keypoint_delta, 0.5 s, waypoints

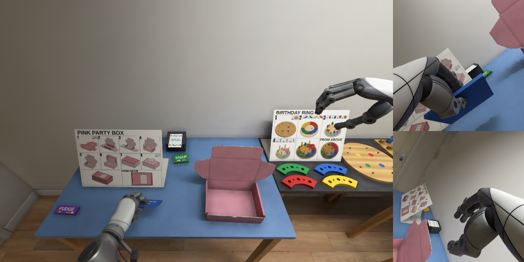R 351 261 350, -39 88 27, -73 -47 50, 48, tips 13 19 134, 25 83 135, 7 83 135, -11 84 131. L -218 657 306, 9 82 56, -13 57 -81, 2, tips 17 -41 133, 25 -60 135, 7 -59 135, -12 -57 130. Base. Head 0 41. Camera 1588, 0 66 75, 100 0 0

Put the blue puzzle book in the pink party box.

R501500500502502498496498502t500500500i500500500m500500500r500500500 L688455558500496506498500499t495478491i497516493m499507497r500504498 B500500500
